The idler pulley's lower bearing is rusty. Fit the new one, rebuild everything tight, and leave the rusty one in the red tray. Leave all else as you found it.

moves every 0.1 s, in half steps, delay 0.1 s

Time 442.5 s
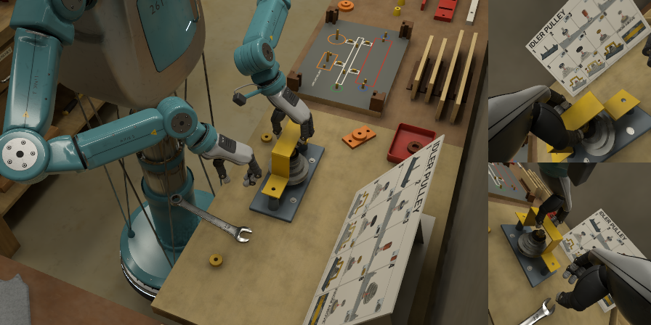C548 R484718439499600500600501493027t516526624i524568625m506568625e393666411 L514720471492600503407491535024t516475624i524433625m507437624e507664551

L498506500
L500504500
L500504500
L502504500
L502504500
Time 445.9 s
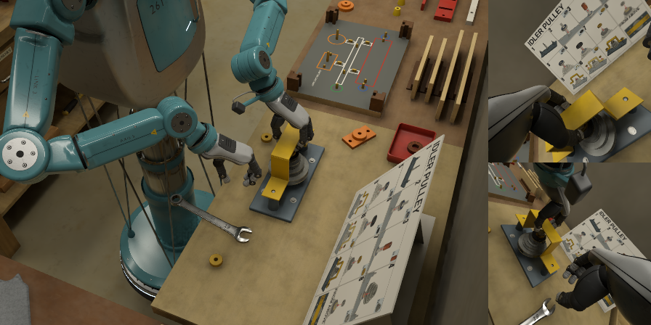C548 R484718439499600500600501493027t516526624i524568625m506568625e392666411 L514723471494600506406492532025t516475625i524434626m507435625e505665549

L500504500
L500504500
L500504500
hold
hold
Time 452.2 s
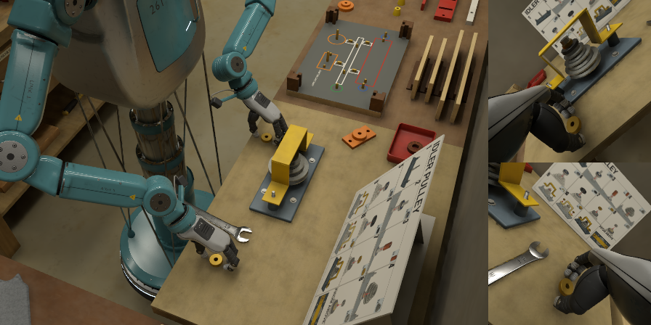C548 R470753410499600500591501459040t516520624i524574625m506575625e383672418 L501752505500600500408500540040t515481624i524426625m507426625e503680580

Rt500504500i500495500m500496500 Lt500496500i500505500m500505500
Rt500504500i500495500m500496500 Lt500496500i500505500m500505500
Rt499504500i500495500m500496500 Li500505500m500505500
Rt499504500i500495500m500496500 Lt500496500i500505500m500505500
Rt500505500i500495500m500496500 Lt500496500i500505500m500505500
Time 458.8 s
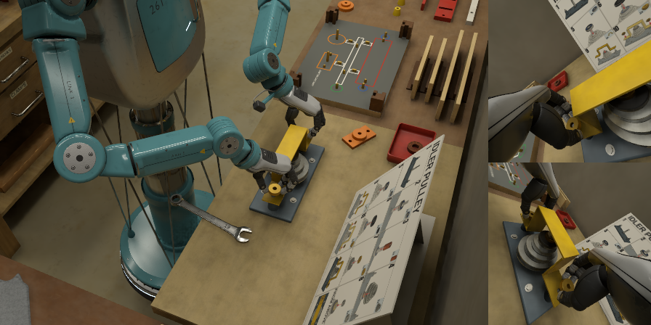C548 R504736447499600499599501510022t514529624i524564625m506567625e412678421 L525738494500600501401500511022t515474624i523437625m506436625e507673568

R500498500 L500500500
Rt501512497m501492497
R500500500
hold
hold
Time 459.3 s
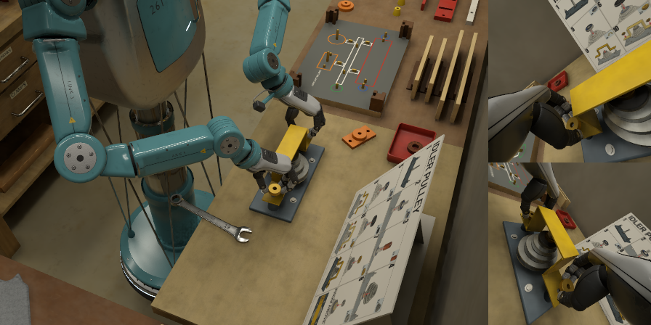C548 R504736447499600499599501510022t514528624i524563625m507567625e413678421 L525738494501600501401500511022t515474624i523437625m506435625e507673568

hold
R498502500
R496506499502500500500
R498508500
R500508500
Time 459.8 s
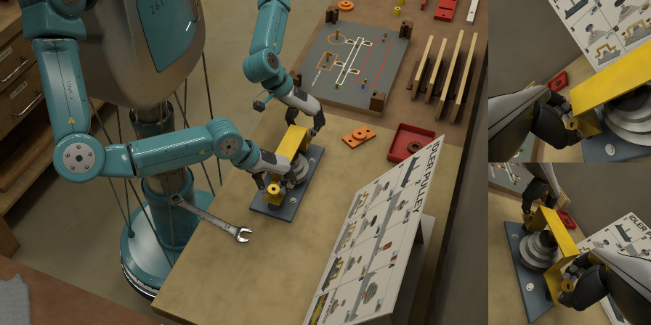C548 R504737447499600500599501510022t514528624i524563625m507567625e412678421 L525738494501600501401500511022t515474624i523437625m506435625e507673568

R500508500
R500506500
R500504500
R500502500
hold
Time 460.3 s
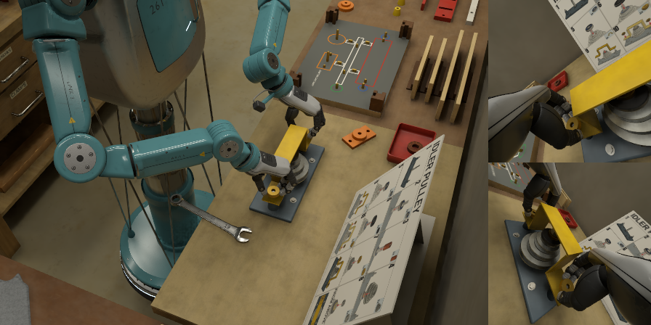C548 R504738447499600500599501510022t515528624i524563625m507567625e412679421 L525738494500600501401500511022t515474624i523437625m506435625e507673568

R500502500
hold
R500504500t502513497i499495499
hold
hold
R498506500
hold
R500500500500500500500
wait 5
R502502500500524500500 L500500500500524500500
R502502500500546500500 L498500500500546500500
R502500500500556500500 L498500500500556500500
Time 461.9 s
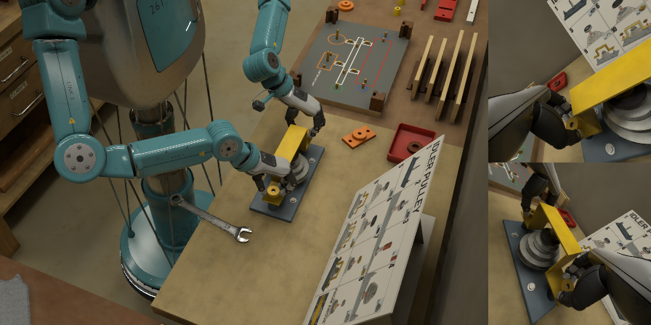C548 R504739447499600500600501504022t515528624i524563625m507566625e412680423 L525738494501600501401500517022t515474624i523437625m506435625e508673569

R502500500500558500500 L498500500500558500500e525474539
R502500498500558500500 L498500500500558500500
R502500498500558500500 L498500502500556502500
R502500498498558500500 L498500500500556502500
R502500500498554500500 L498500500500554500500e523468520
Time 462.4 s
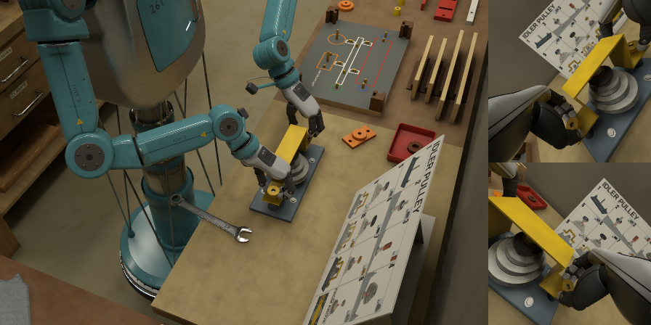C548 R504738447500600501589501454022t515528624i524563625m507566625e412689435 L525738494501600501423500564022t515473624i523437625m506435625e514667579

R500500500500534500500 L498498500498534500500
hold
R500500500500502500500
hold
hold
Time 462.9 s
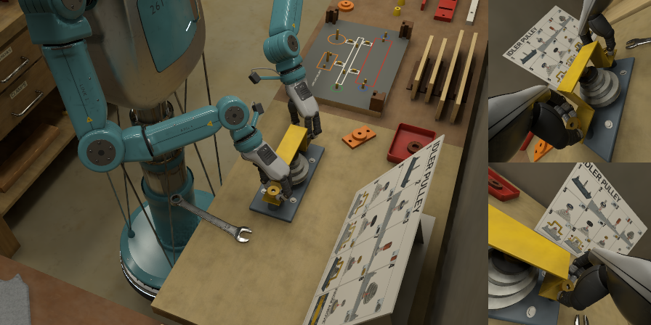C548 R505738447500600501574501433022t515528624i524562625m507566625e415693443 L525738494501600500441501581022t515473624i523437625m506435625e517663582

Rt501507499i500498500m499496499 Lt500493499i500502500m500504499
R498502500t501500500i500500501m500499500 Lt501500500i500500501m500501500
Rt500499500i500501500m500501500 Lt500501500i500499500m500499500
Rt500499500i500502500m501502500 Lt500501500i500498500m500498500
R500502500t500498500i500502499m500502500 Lt500502499i500497499m500498499
Rt500498500i500502500m500502500 Lt500502500
Ri500502500 Lm500499500
Rm500500499 Lt500499500i500498500m500498500
R500500498502494498500i500503500m500499500 L502500500497490504500i500498500
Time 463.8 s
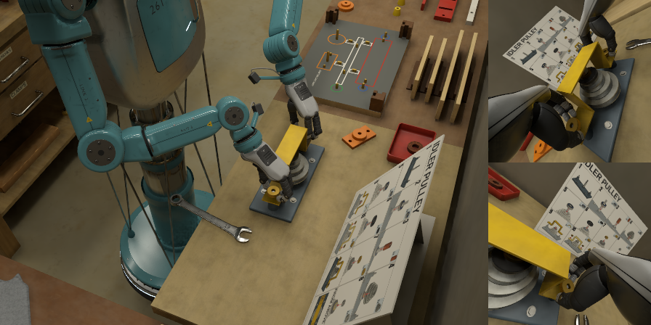C548 R504739447500600501574501433028t515525625i524566625m507570625e415693443 L524737494501600500441501581029t515477624i524433625m506432625e517663582

R499500496509482494500 L504500503492472509500t500499500m500499500
R497500495514474490500 L501502506488458512500i500499500
R497498493516472491500 L501502506486452512500
R497498493516472489500e473476457 L501502504486452512500e480528509
R497500495516472489500 L501502504485452514500
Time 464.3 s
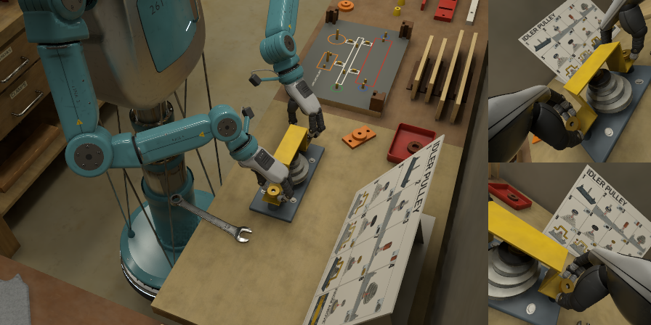C548 R504739446504599510584502446030t515524625i524569626m507569625e410690437 L524738494495599491422501563030t515476624i524431625m506430625e513668584

R510502502512478492500 L488500498488462510500
R534502512507490495500 L466500488
R522500522i499500500 L478500476
R476498530t501505499 L518502467m501506498
R442498506500500500500 L550500493m500508498e514482490
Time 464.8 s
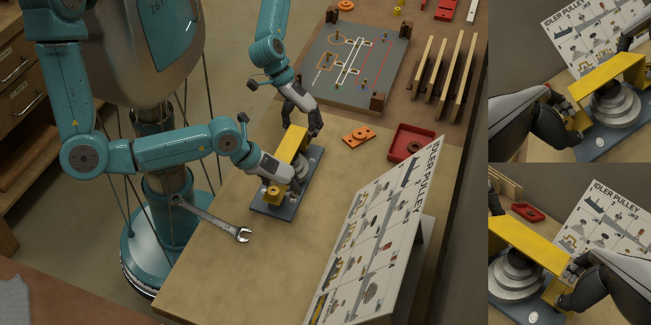C548 R508739449508598519591500459032t515522625i524569626m507569625e410688433 L521738492492598481408500540033t515476624i524431625m506425627e509674582

R445498457t500501500 L553500542500500500500m500503499e520478536
R478502431m498493498 L524500569m500500501
R521504439m498487497 L482500568t492493499
R553498485i498490498m499496499 L446500517t495491499m500499500
R556496539i500497499m500499500 L446504460t499497500
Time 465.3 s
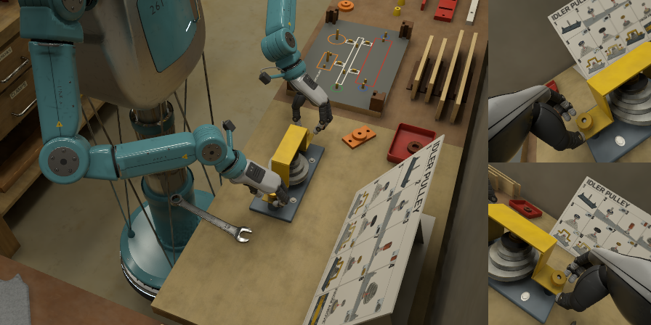C548 R502738441508598519591500460031t515524625i524571626m506569625e404685427 L527737500491598481408500540031t516478624i524431625m506431626e511671590

R521498565i501500500m500501500 L472504428t501500500e492512431
R474498564t511507500 L512504435t501501500i501511499e503496438
R446500519t511512499i500501500 L542502481m501507499e512486480
R442504459t503504499 L552498540i500501500e516482535
R474508430t499500500 L523498565i500499500e509486563
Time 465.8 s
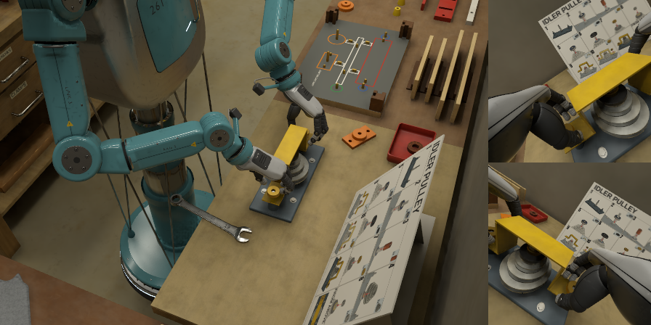C548 R503738451509598519592500460033t516524624i524569625m507576627e405688432 L526738490491598481408499540030t516476624i524432625m506430625e510672580

R518510436m499487497 L482498564t493493499
R550504485i498490499m500496499 L448500515t496492499
R555498543i499497500m500500501 L449504458t499498500
R520498569i500499500m500501501e527520531 L472504428
R474496566t510507500i500501500 L514502435t501501500i500510499
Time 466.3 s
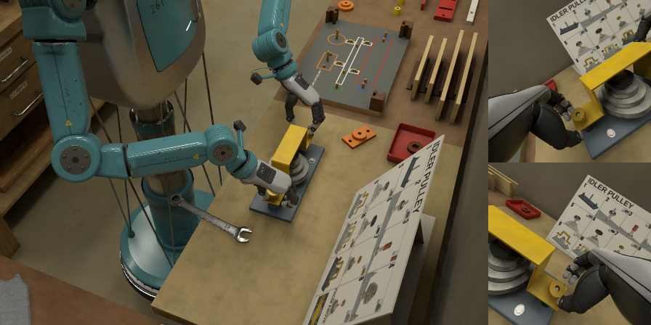C548 R507739443507598519591501459035t506518624i524568625m506568625e409686430 L523738497493598481408500539033t514475624i524422626m507430625e509673587

R444498516t509510500 L548500482e513484482
R441502457t502503500 L557500543i500501500e520478538
R474506428 L526502572i500499500e510486567
R520510433t499499500m498485496 L484500568t491492499e499498563
R553508485t499499500i497489499m500495498 L447498513t495491499e489510516
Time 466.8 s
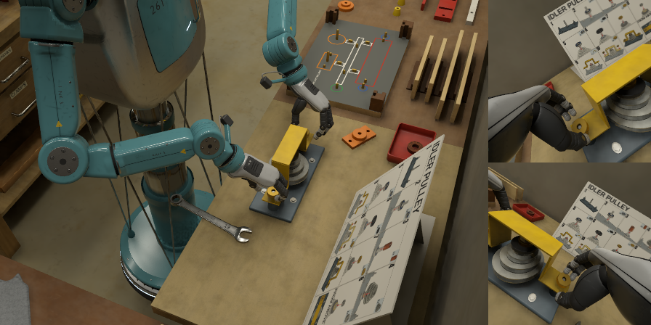C548 R500738443509598519592499460035t516525624i526578626m507572626e401684427 L530739498491598482408499540036t519483625i524432625m507431625e511671587

R555500544i499497500m500499500 L445498456t499497500e487520459
R518500568m500502501 L471496426t501500500e492514431
R474496562t509507500i501501500 L508498434t501501500i500510499e500500441
R447498513t507509499m500501500 L540500483i500504500e509488483
R445502457t502502500 L551498542i500501500e515482539
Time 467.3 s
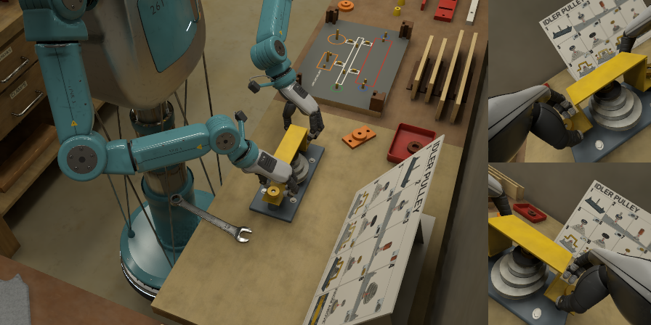C548 R505739451508598519591500460032t514522625i523569625m506569625e408688432 L523738490491598482408499540030t515475624i524430625m507429626e509673581

R476506433m499492498 L524500569e508488567
R519508438t499499500m499486497 L482502564t493493499e495500560
R552504485i497489499m500495499 L445502512e487514516
R558502541i499497500m500499500 L445502457t499498500e485520461
R523502565m500501500 L468500429e491514435
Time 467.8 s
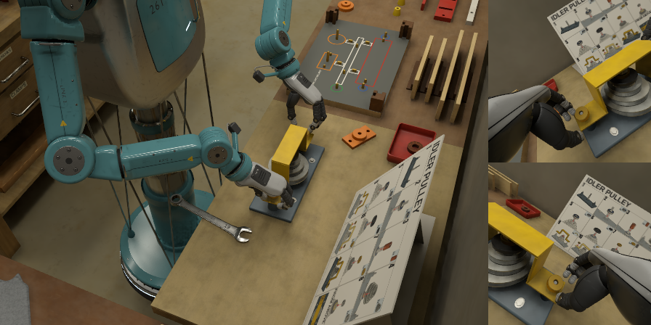C548 R505739441508598519591500459030t515524624i524569625m506568625e407685428 L525738501492598482408500539031t514476624i523427626m507431625e510672591

R474498564t510508500i500501500 L510500433t501500500i501512499e501500439
R443498514t509512500m500501500 L543500477i500506499e510488479
R441502455t502503500 L554498538i500501500e516480537
R474506432m499489497 L522500567i500499500
R518506436t498499500m499485497 L480500564t493495499
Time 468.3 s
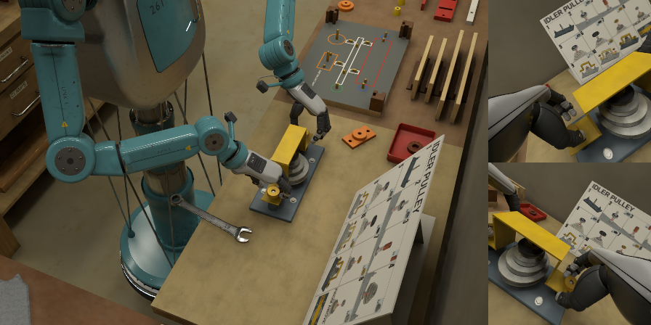C548 R501739448510598520592499460037t517526624i526575626m507580628e403686429 L527738492490598481409499541034t522481625i524432625m507431625e510672583

R550500485t499499500i498490499m500495499 L445498512t495493499
R556498541i499497499m500500501 L445500456t499498500
R520498567m500502501 L468500427e494512434
R476498567t510506500i500501500m500502500 L509500437t501501500i499512498m500502499e504496442
R448498519t510511500 L546500484i499504499m500509498e513484484
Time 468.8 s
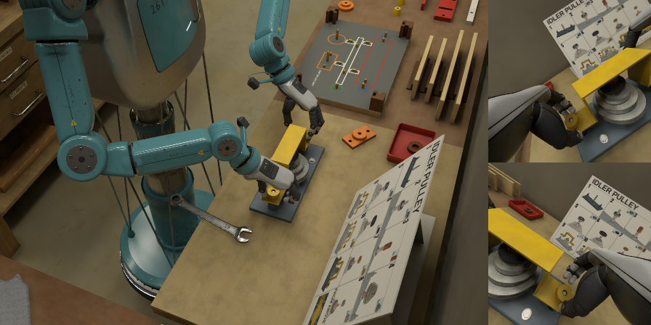C548 R507739447507598519592501460037t508516624i523568625m506568626e410687431 L521738493492598481408500540034t514475624i524428626m506423627e509674583

R446500460t502503500 L558496539e516478535
R476502429 L525498565i500499501m500501500e509486563
R518506432t499499500m498487497 L482500564t493494499m500499500e497500560
R550504481t499499500i498490499 L448504515t495492499e489514518
R558500541i500497500m500499500 L449504458t499498500e485520461
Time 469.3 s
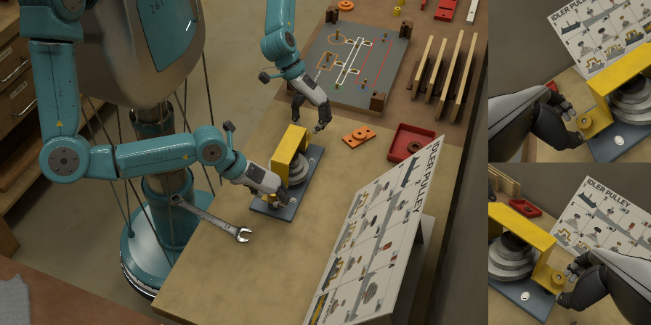C548 R502739441508598519591500460030t516525624i524571626m506569625e404684427 L527737500491598481408500540031t516478624i523431625m506431625e510671590

R522500569i500499500m500501501 L472504430e490514433
R473500568t511506500i500501500 L511506439i500507499e500502441
R443500520t512512500 L544502483m501508499e511488484
R438500458t503504500 L554496540i501500500e516480537
R469502433t500501500m500489497 L520498567i500499500m500501500
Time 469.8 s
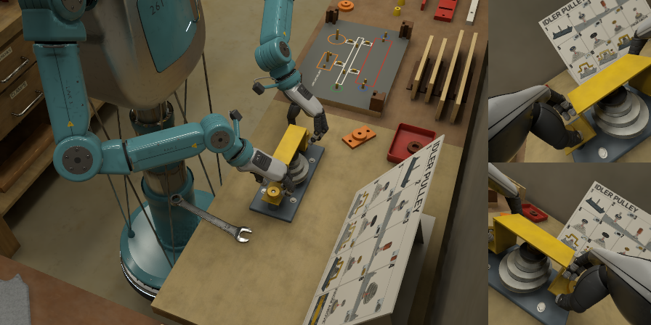C548 R503739450509598519591499459035t516524624i524569625m507579628e405688431 L526738490491598481409499540030t515476625i524432625m506430625e510673581

R518506436t498499500m499483495 L478502563t493494499
R550502483i497489498m500492497 L443506512t495493499
R556496541i499496499m500499500 L445506456t499498500
R519496564i500499500m500502501 L470508430i500505499e492514431
R473498562t509506500i501501501e479514516 L503510438t501500500i500507499e503498440
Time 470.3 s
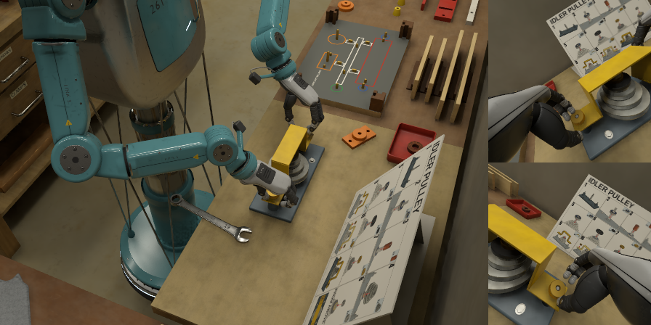C548 R507739443507598519591501459034t507519624i523568625m507567624e409686429 L523737497494598481408501539033t514475624i524426626m505428626e508674587

R445500512t507508499 L539502485i500503500m501510498
R445500457t502502500 L551492544i500500501m500503499
R474504432m499491498 L526496572i500499500
R518506436t499500500m499486497 L489498563t495496499m500499500
R552502483t499500500i497488498m500495499 L455502510t497496499
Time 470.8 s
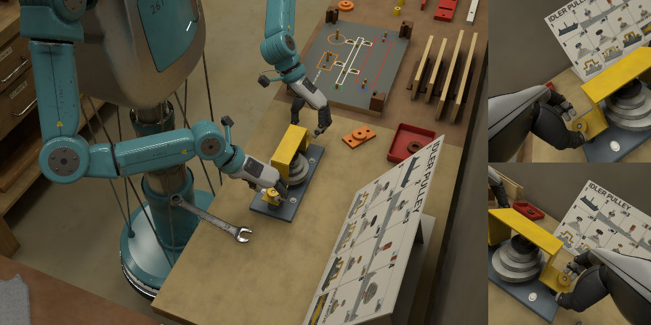C548 R500739444509598519592500460036t516525624i526579627m507572626e402684427 L529737498491598481408500540032t517479625i524431626m506432625e510672588

R561500544i499496499m500499500 L451502455e489516457
R526502572i500500499m500501500 L470504430e494510432
R478500567t510507500i500501500 L505510440t501500500i501504500e500500441
R445502512t508510499m500501500 L537510486i500501500m500507499
R445502454t502503500 L549500541
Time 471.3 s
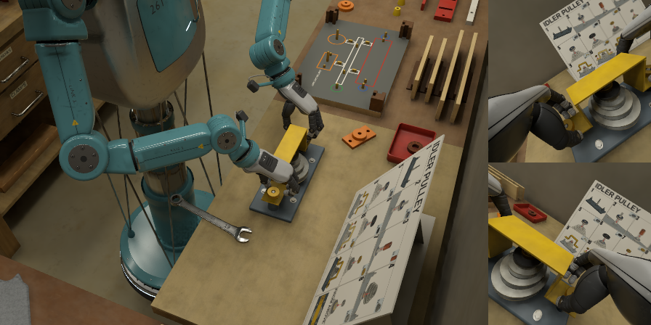C548 R506739451508598519591500460031t514522625i524569625m507568625e409688432 L523738491492598482408500540030t515475624i524431625m506428625e509674581

R477504425t499500500 L523498565m500501500
R520508433t499499500m498488497 L487498559t494495499
R544504461i498492499m499496499 L462500530
R531498483m500499500 L477502512t499499500
Ri500499500m500501500 L491502503
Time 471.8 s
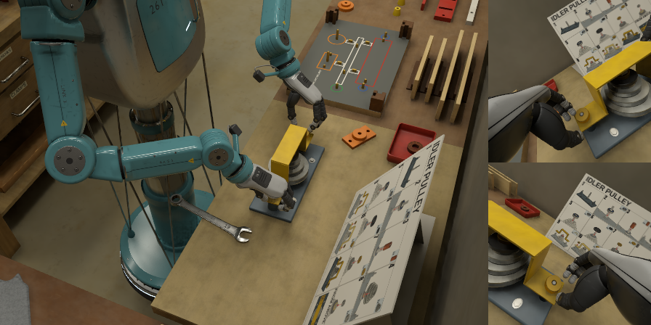C548 R505740439508598519591500460029t515525624i524569625m506568625e407684427 L525737501492598481408500540030t515476624i524429625m506431625e509673592

Ri500501500 Li500504500
Rm500501500 Li500505500
hold
R503502507 L493504493i500507499
R513500541 L477506459e499508459
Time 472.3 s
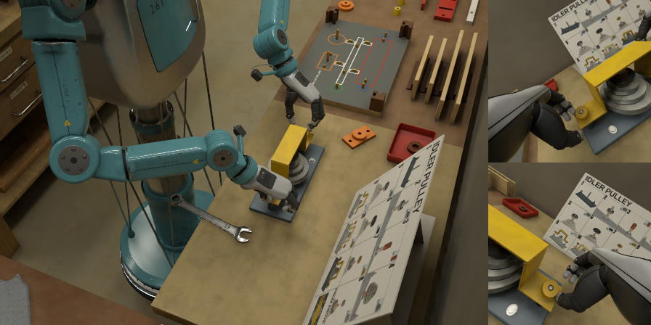C548 R506739439508598519591500459030t515525624i524569625m506569625e408684427 L524737502492598481408500540031t515475624i524427626m506431625e509673592

R517500572e523520531 L466508427i500507498e493514428
R490498577 L487510425e495508428
R461496556t517504502 L523512453i500503500e502496456
R449498489 L552506516i500498501e512486512
R455498443t502502500m500497500 L544500561i500497501e514484555
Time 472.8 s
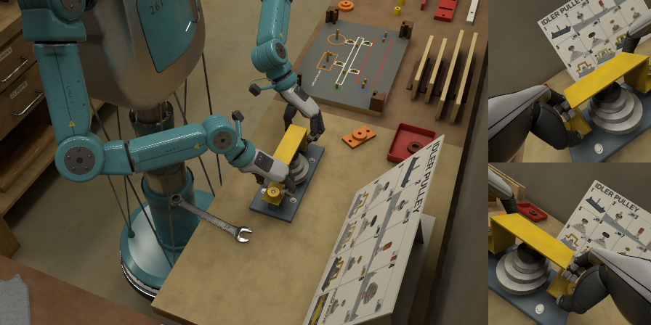C548 R504739451508598519591500460033t514523624i524569625m507572626e407687431 L524739489491598482408500540028t515476624i524435624m506430625e509674580

R478500439t499500500m499489498 L519500564i500497500e507490560
R501502460i498491499m499491498 L498498544t492492499i500498500e501494541
R513502484i499490499m500498500 L485500516
Rt499500500i500496500m500501500 Lt500499500
Ri500499500
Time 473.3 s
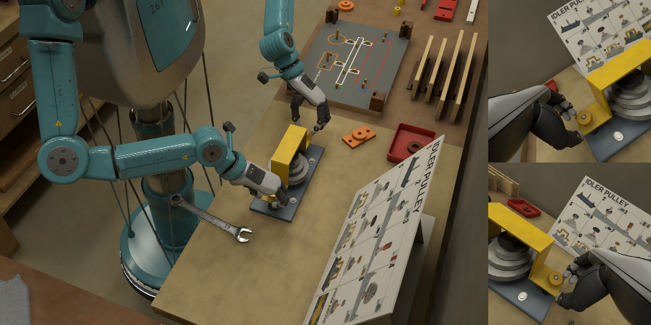C548 R501738441508598519591500459029t516524624i524569625m506568625e403683425 L528738500491598481408500540029t514476624i524431625m506431625e510672590

Ri500502500
hold
hold
R516502491 L482498507
R532502490 L466498508
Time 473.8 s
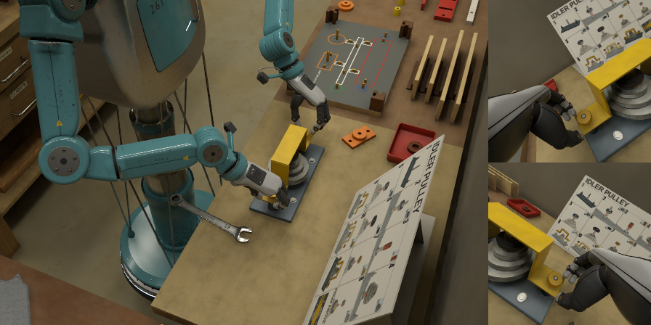C548 R501739440508598519591500459030t515525624i524569625m506569625e403683425 L527738500491598481408500540029t515476624i524431625m506431625e510672590

R542498526 L460502472
R537498566 L461504432
R497498573500500498500 L487500426i501509499
R459500556t516507501 L519496451i500511499m501502500e509490459
R445504488t510507499 L552500517i500503500m501506499e520480516
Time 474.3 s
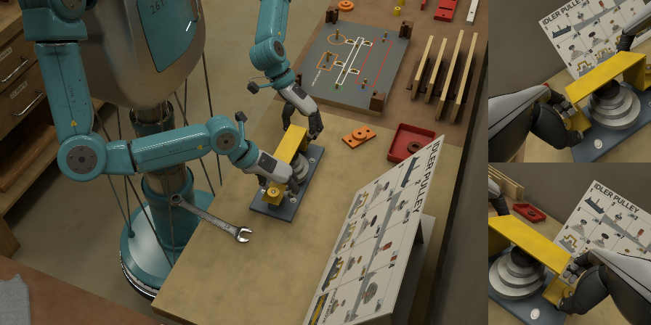C548 R505738450508598519591500460033t512521625i524569625m506569625e410686430 L523738490491598482408499540031t515476624i524431625m506429626e507675582

R460504440t502502500 L544502563i500499500m500501500e516482560
R499508429t499500500m499489498 L506502568e502492565
R536514450t498499500i498495499m499492498 L467496539t495492499
R555506508i499496500m500498500 L449500481t499498499
R541500556t499500500i500499500m500501500 L462502438
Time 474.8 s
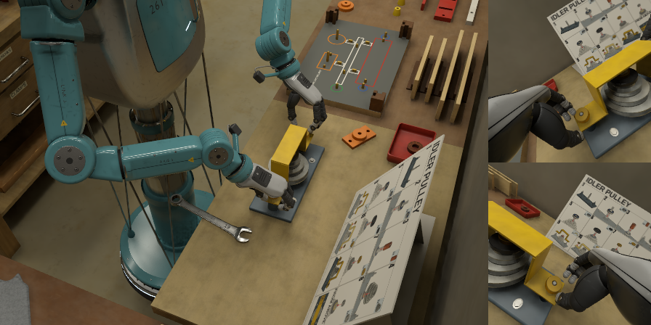C548 R505740440509598519591500459030t515524624i524569625m506568625e406683426 L525738501492598481408500540031t515475625i524428626m506431625e509673591

R500498567 L488504431
R464498550t515508501 L522506455i500507499e505492458
R449498489t514510500 L547500519i500502500m500505499e516482513
R456498439t503503500 L539496564i500500501m500501499e516482560
R492500433t499500500m499493499 L517498566t497497500i500499500e507490562
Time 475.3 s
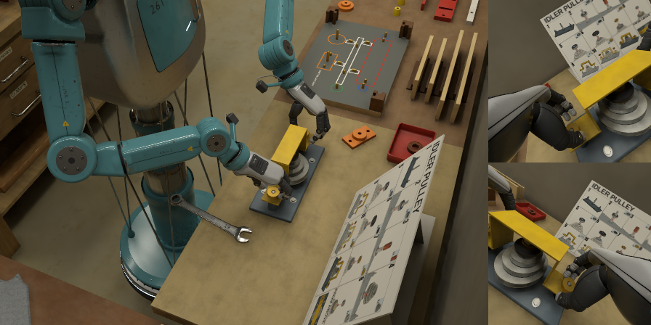C548 R502739446509598519592499460034t517526624i525573626m507574626e405686429 L527738494491598481409499541034t520481625i524432625m506431625e509673582

R531502463i498493499 L495498538t496493500
R551500519m500499500 L487502516t499498500
R542502562t499499500i500499500e543520534 L495502505
R502502569
R468500551t513506501i500501500
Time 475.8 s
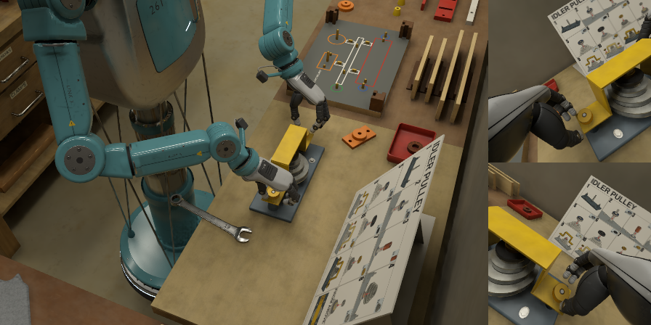C548 R507739446508598518591500459037t503517624i524568625m506569625e410685429 L527738501491598481409500540029t515475624i524431625m506431625e510672591

R453502488t509507500
R456504439t502502500
R481504438t499500500m499491497
R504504458i499494499m499490497
R513498482m500495499
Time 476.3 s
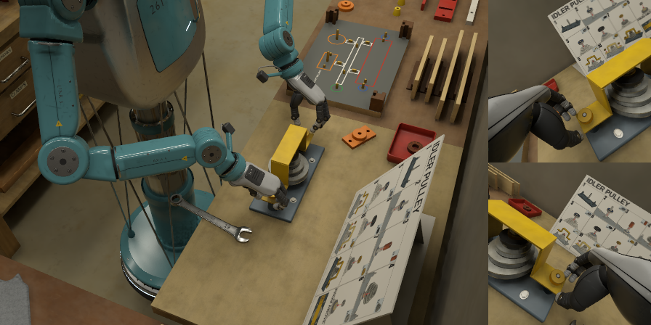C548 R500740441509598519591500460031t516525625i524570625m506570625e403683426 L527738501491598481408500540029t515475624i524431625m506431625e510672591

R507500495i500499500m500500501
Rm500502501
hold
hold
hold
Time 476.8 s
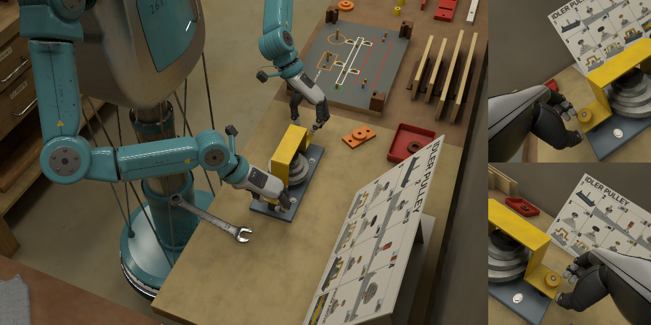C548 R502740439509598519591500459030t515524625i524569625m506569626e404683425 L527738501491598481409500540029t515475624i524431625m506431625e509672591

R515498497 L485498503
R529496499 L469498501
R537498531 L463500467
R533500567 L464504428498502502500
R493498572 L488506423i501505500e498508431
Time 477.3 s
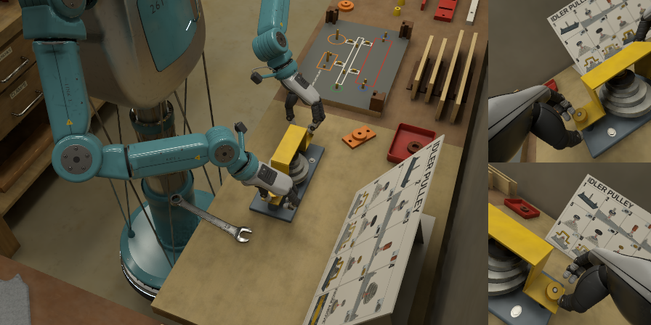C548 R507739442508598518591500459031t505523624i524569625m506569626e409684427 L523737498493598481408501539032t515475624i523426625m506430625e508674590

R453498559t517502502e460510507 L521508453i500504500m501504500
R444496504t522504502 L551498519i500501500m501505500
R458500450t505502500 L541498566m500501500
R499504439t499500500m499488497 L506500568
R538510460m500492498 L469498535t495493499
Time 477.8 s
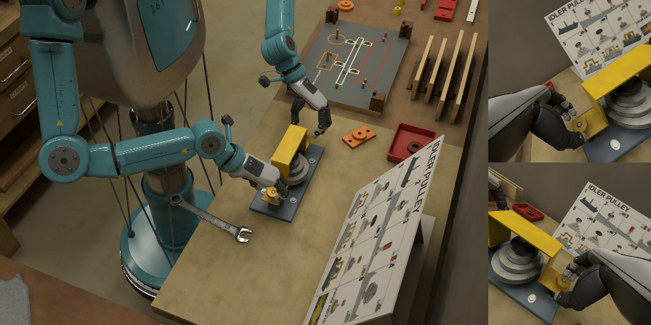C548 R500737444510598519592498460033t518525625i526572626m506572626e402684426 L529738498491598481409500540032t516479625i524431625m506431625e509673587

R556508516t498500500i498497500m500498500 L451502477t499498500e489514480
R542500562i500499500m500501500 L461502436i500501500e491514435
R500498569 L487500428t501500500i500506499
R464496540t511511500i500501500 L522496455i500506499m501505499
R447500480t503505499i500501500 L550496517i500501500
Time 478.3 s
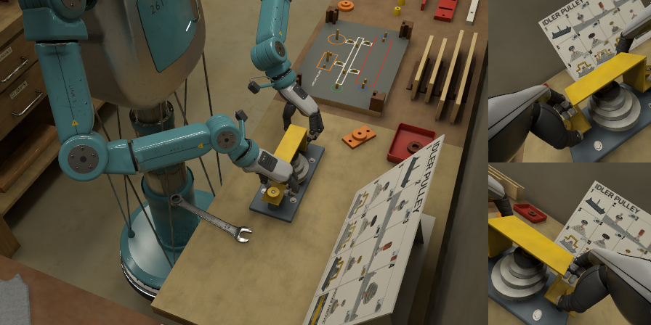C548 R506739451508598519591500460031t514523625i524568625m506569625e410686431 L523738490491598481409500541030t515475624i524431625m506429625e508675582

R458498438t501501500 L546496561
R494500434t499499500m499491498 L523500565
R533504455i498495499m500494498 L498508544t492496499e501494537
R555500512m500499500 L487506516
R542500558i500499500 L495502505t499500500
